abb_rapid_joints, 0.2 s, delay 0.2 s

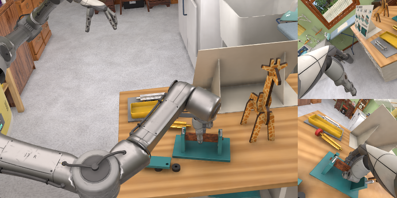R joints 68 41 -51 76 91 -67 -27, 763 -125 59, 0 0 -100, 36 93 0, 22, tips 15 31 134, 26 69 135, 7 69 135, -11 47 60. L joints 15 82 22 130 82 -96 40, 490 464 266, 0 0 -100, -100 0 0, 104, tips 9 10 133, 25 -112 135, 6 -113 135, -11 -113 131. Torso joints 642. Camera 510 -903 758, 10 83 -55, 98 -17 -8
T_ROB_R: MoveAbsJ [68.2,40.8,-51.0,76.4,90.8,-66.7,-26.7], vmax, fine, tool0;
T_ROB_R: g_MoveTo 21.8;
T_ROB_R: Set_thumb [15.4,31.2,133.9];
T_ROB_R: Set_index [25.6,69.1,135.4];
T_ROB_R: Set_middle [6.7,69.4,135.4];
T_ROB_R: Set_ring [-10.9,46.9,60.3];
T_ROB_L: MoveAbsJ [15.1,81.8,22.3,129.6,82.0,-95.7,40.0], vmax, fine, tool0;
T_ROB_L: g_MoveTo 103.7;
T_ROB_L: Set_thumb [8.8,9.9,133.1];
T_ROB_L: Set_index [24.9,-112.5,134.8];
T_ROB_L: Set_middle [6.5,-112.6,135.3];
T_ROB_L: Set_ring [-11.4,-113.3,131.3];
Set_torso [642.2];

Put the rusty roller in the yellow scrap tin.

T_ROB_R: MoveAbsJ [69.0,41.0,-50.6,76.3,91.2,-67.6,-26.4], vmax, fine, tool0;
T_ROB_R: g_MoveTo 6.9;
T_ROB_R: Set_thumb [17.3,55.0,125.9];
T_ROB_R: Set_index [23.6,55.3,130.8];
T_ROB_R: Set_middle [6.0,56.6,129.9];
T_ROB_R: Set_ring [-10.8,46.2,60.6];
